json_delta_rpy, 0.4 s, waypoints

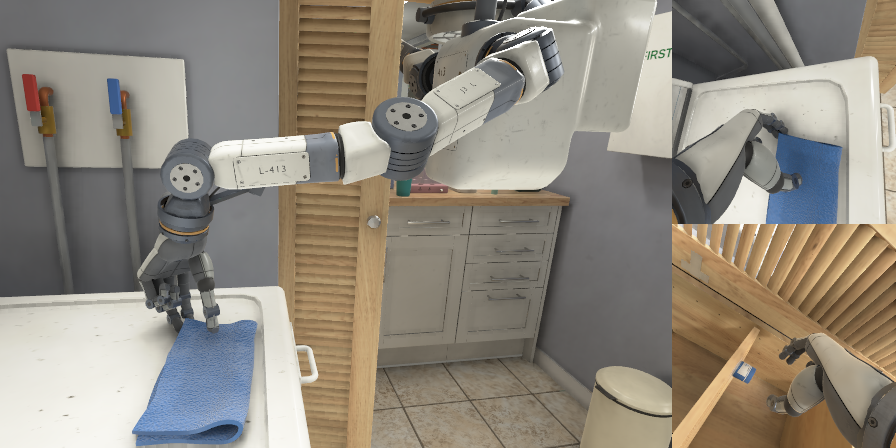R 398 -345 1170, 99 -3 -12, 3 100 -1, 59, tips 15 10 124, 24 84 126, 6 83 125, -10 40 66, -22 39 59. L 552 246 966, -21 27 -94, -57 75 34, 66, tips 15 -6 124, 24 -88 125, 6 -88 124, -10 -40 66, -22 -39 59. Camera 471 789 1256, -19 -95 -26, -98 19 4

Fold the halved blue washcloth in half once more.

{"right": {"position": {"x": 0.6, "y": 0.0, "z": -0.3}, "grip": 0.62, "thumb": {"thumb_x": 0.1, "thumb_y": -0.7, "thumb_z": 0.5}, "index": {"index_x": 0.0, "index_y": -0.1, "index_z": 0.0}, "middle": {"middle_x": 0.0, "middle_y": 0.1, "middle_z": 0.0}, "ring": {"ring_x": 0.0, "ring_y": 0.0, "ring_z": -0.2}, "little": {"little_x": 0.3, "little_y": 0.1, "little_z": -0.5}}, "left": {"position": {"x": 2.1, "y": -3.9, "z": -0.4}, "rotation": {"roll": 0.1, "pitch": 0.2, "yaw": 0.0}, "grip": 0.71, "thumb": {"thumb_x": 0.1, "thumb_y": -0.1, "thumb_z": 0.0}, "index": {"index_x": -0.2, "index_y": -0.5, "index_z": 0.0}, "middle": {"middle_x": -1.0, "middle_y": -4.4, "middle_z": 0.9}, "ring": {"ring_x": -0.1, "ring_y": -0.4, "ring_z": -0.4}, "little": {"little_x": 0.3, "little_y": 0.0, "little_z": -0.4}}}
